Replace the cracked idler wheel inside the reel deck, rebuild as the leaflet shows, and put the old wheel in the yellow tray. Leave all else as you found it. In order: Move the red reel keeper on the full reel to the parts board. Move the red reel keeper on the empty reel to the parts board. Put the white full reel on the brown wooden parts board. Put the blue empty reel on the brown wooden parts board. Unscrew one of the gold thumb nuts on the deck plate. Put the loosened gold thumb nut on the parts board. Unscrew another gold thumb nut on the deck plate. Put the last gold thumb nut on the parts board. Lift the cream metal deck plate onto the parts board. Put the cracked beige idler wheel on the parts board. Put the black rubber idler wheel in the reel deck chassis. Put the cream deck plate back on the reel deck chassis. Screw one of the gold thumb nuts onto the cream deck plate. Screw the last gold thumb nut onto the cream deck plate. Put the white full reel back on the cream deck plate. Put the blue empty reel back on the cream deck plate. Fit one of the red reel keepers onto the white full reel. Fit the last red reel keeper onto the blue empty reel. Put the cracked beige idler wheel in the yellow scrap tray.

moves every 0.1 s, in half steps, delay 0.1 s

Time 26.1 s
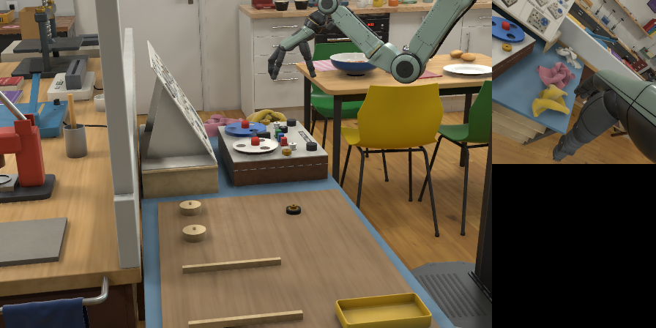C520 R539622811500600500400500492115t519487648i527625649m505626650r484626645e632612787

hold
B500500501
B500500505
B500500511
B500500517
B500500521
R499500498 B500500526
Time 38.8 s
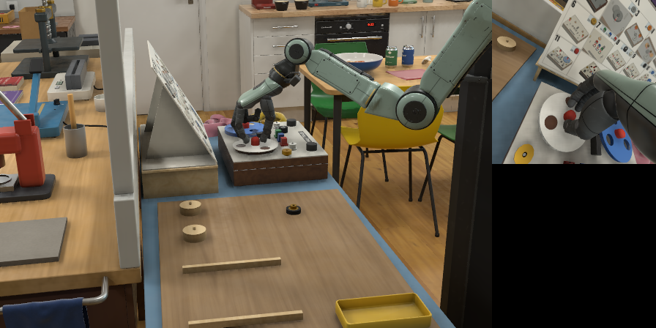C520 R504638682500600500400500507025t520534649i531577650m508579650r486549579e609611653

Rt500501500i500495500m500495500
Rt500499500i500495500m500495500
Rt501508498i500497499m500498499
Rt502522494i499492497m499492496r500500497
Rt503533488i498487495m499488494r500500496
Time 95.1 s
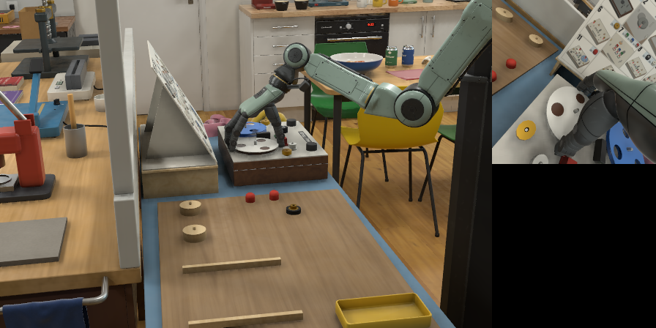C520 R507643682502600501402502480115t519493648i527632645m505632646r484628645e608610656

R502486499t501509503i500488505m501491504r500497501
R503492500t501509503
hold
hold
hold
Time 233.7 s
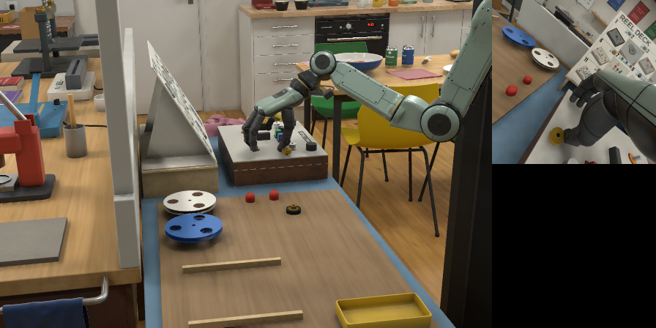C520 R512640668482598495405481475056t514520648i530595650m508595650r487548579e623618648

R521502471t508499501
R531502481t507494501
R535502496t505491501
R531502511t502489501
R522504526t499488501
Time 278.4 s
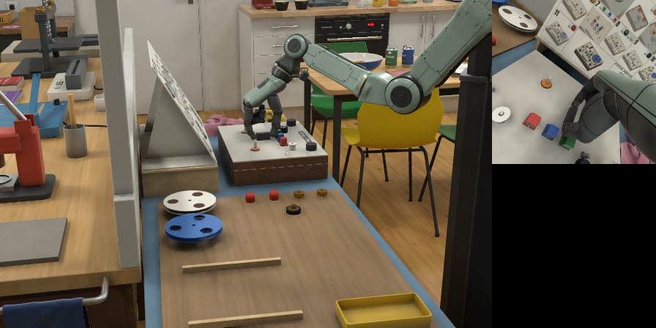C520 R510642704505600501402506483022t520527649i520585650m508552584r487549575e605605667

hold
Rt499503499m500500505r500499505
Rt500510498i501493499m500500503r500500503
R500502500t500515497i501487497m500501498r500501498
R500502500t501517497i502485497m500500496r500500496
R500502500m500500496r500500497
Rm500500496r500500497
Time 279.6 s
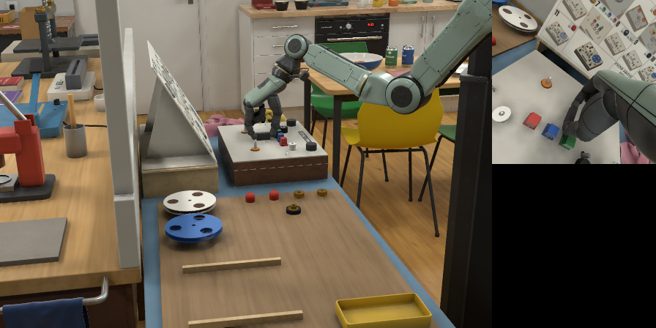C520 R510642704505600501402505483019t520530649i520583649m508552578r487550570e605605667

Rt503534488i505468488m500501499r500501498
R499502498500500497500m500501499
R499500498
R499498498500500497500
R499496498500500497500
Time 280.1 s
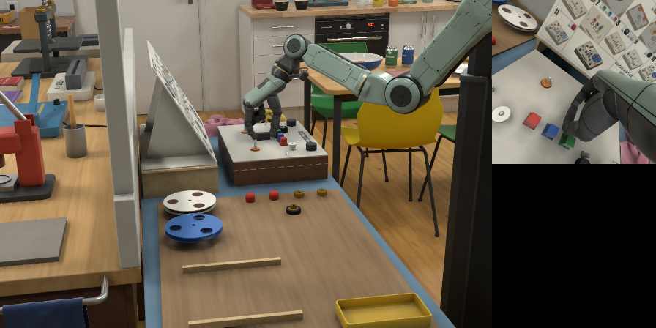C520 R510642705506600501402507483019t521530648i521583649m508554576r487551567e604605667

R499496498500500497500
R500494500500500497500
R500488500
R500482500
R500478500
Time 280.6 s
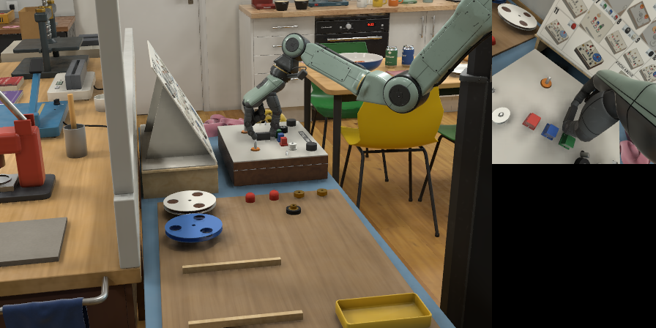C520 R510641704508600501402508484019t520530649i521582649m508554576r487551567e604604668

R502476499
R500472500
R500474500500498497500
hold
R500492497
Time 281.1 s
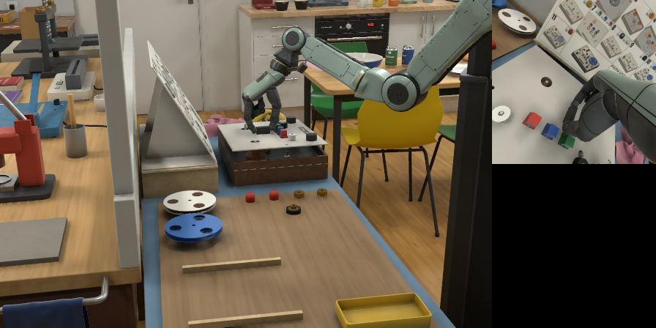C520 R510636705509600501402509483019t520530649i521582649m508554576r487551567e602603669

hold
hold
R502492499t504535488i504468489
hold
R503490500
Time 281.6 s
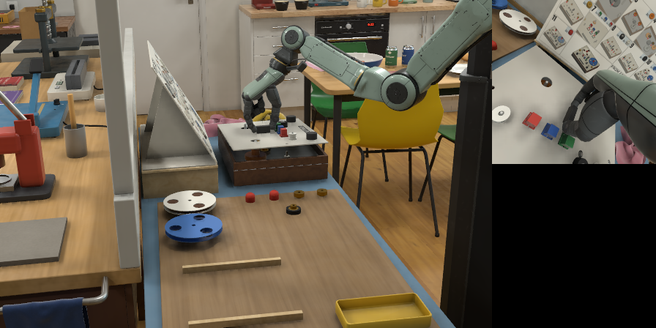C520 R510636705509600501402509483019t520530649i521582649m508554576r487551567e602603669

hold
hold
R503492500
hold
hold
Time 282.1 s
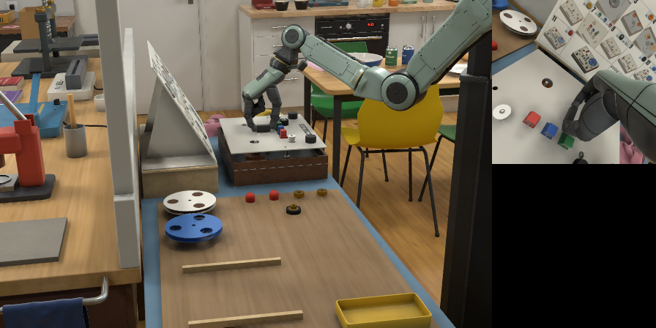C520 R510636705509600501402509483019t521530649i520583649m508554576r487551567e602603669

hold
hold
hold
hold
hold
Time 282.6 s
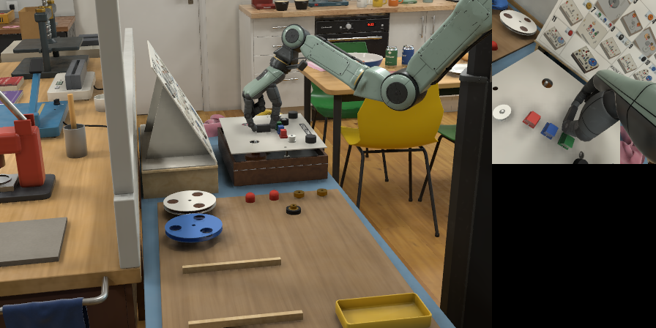C520 R511636705509600501402509483019t521530649i520583649m508554576r487551567e602603669

R503482500
R504470495
R507464470
R511470439
R515482413
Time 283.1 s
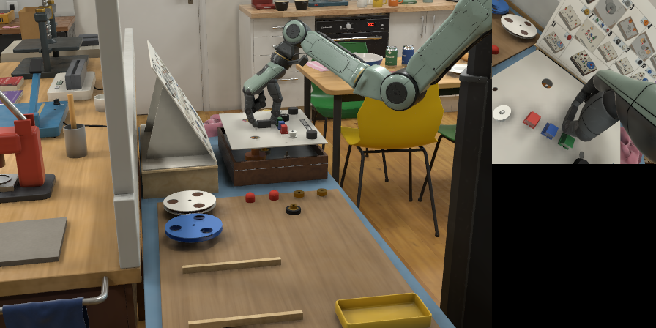C520 R512631700508600501402509483019t521530649i520583649m508554576r487551567e603605666

R515490401
R517494397
R518494398
R518496398
R517494397
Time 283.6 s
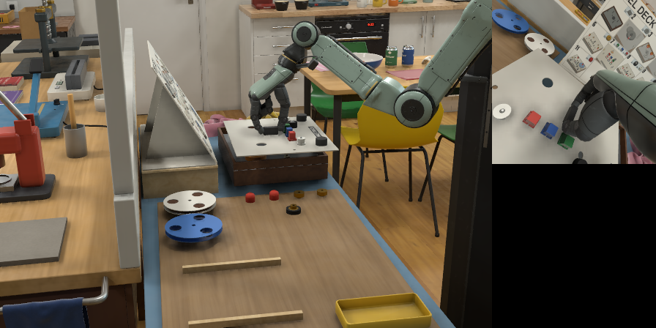C520 R516630673508600502402509483019t521530649i520583649m508554576r487551567e610612651

R518494395t502534488
R517496397
R517496397
R517494397
R518494398
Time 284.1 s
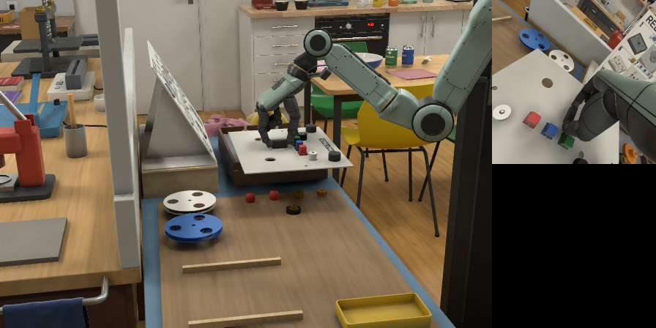C520 R521630644509600502402509483019t521530649i520583649m508554576r487551567e616617639

R518494398
R517496397
R517498397
R517502397
R515506398
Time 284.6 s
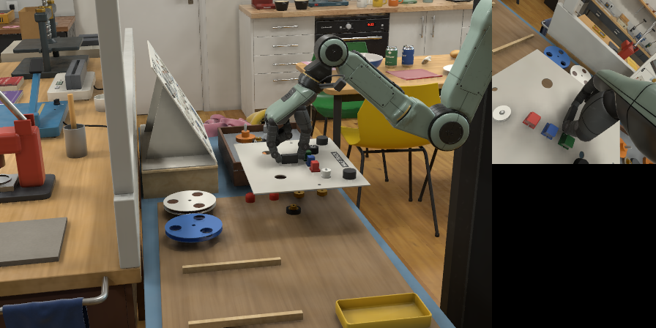C520 R526630615509600502402509483019t521530649i520583649m508554576r487551567e621619630

R508508398
R498510398
R480508402
R468510406
R461508406
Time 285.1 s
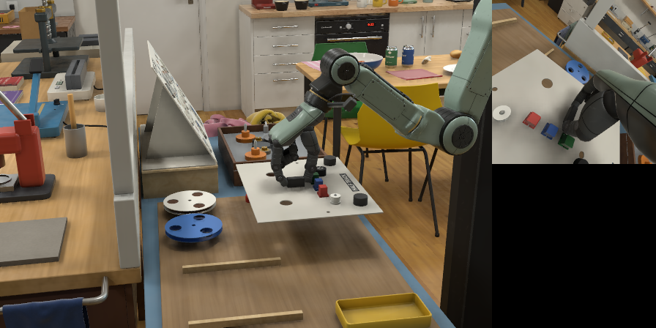C520 R524634587509600502402509483019t521530649i520583649m508554576r487551567e617616620

R458508406
R457508407
R455508408
R455506408
R457506407
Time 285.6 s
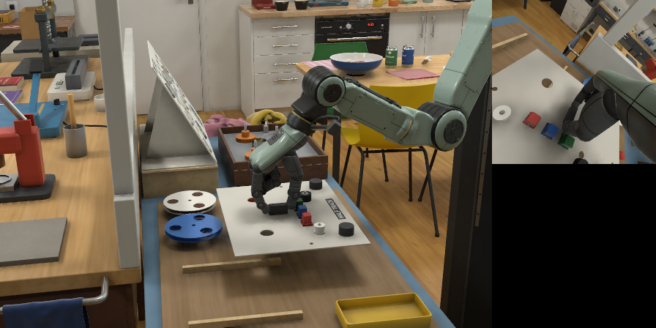C520 R513639560510600502402510483019t521530649i520583649m508554576r487551567e606608606

R455506408
R456506410
R459504416
R465504424498498501500
R467502434
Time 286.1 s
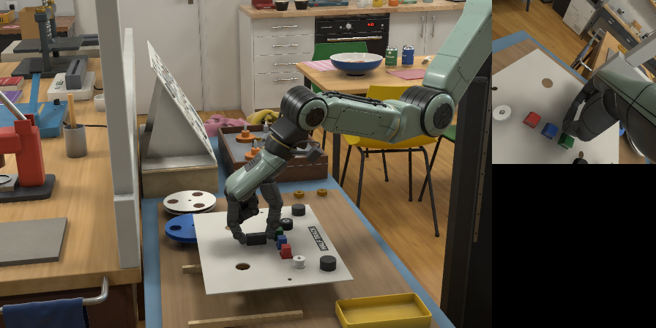C520 R503643537510599502402510483019t521530649i520583649m508554576r487551567e596596594

R473500448
R474500457
R477502457
R482512466
R485526481
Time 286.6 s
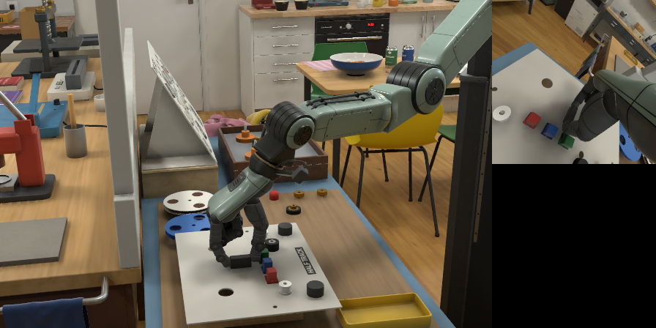C520 R495647520510600502402510482019t521530649i520583649m508554576r487551567e586576581

R492526493
R494514499
R496506501t501534488
R497510500498500501500t501531490i505471490
R497506500t500514497i502486497
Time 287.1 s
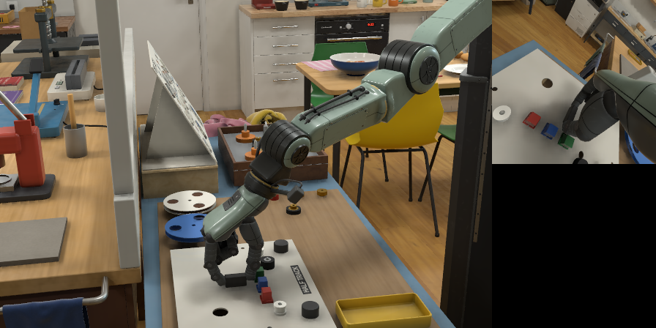C520 R493654518509600502402509482019t520530649i520583649m508554576r487551567e582567577

R501502502t501500500i500501500
Rt501499500
hold
Rt501500500i500501500
Rt500499500i500501500
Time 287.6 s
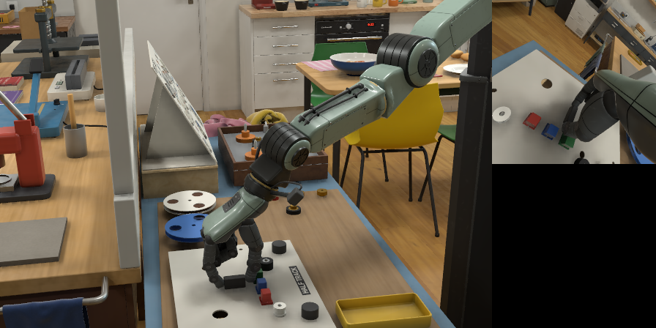C520 R493654518509600501402509482023t521528649i520586650m508554576r487551567e581566577

R501502502t500498500i500501500
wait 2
R500486500
R500470500t500497500
R500460500m500500501r500500501
R501456502t499499500m500499506r500498506
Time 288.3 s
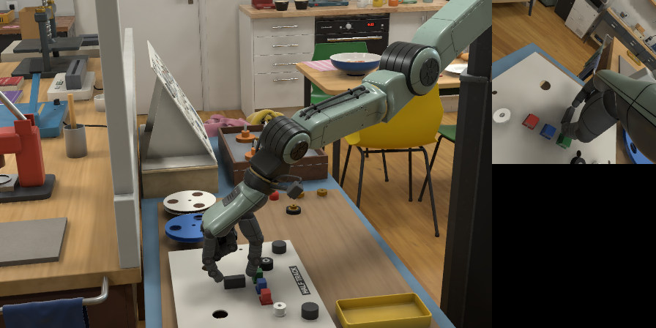C520 R493649518509600501402509482026t521525649i520587650m508554576r487551567e584572579

R501460502t499501500i500499500m500498509
R500476500m500498509r500499506
Rm500500507r500499506
Rm500500503r500499506
Rm500500503
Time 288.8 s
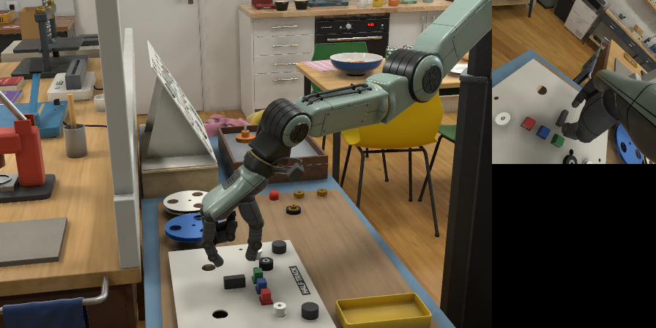C520 R493643518509600501402509482024t520526649i520586650m508552587r487548578e585574580

Rm499500502
hold
hold
R497500500
hold
hold
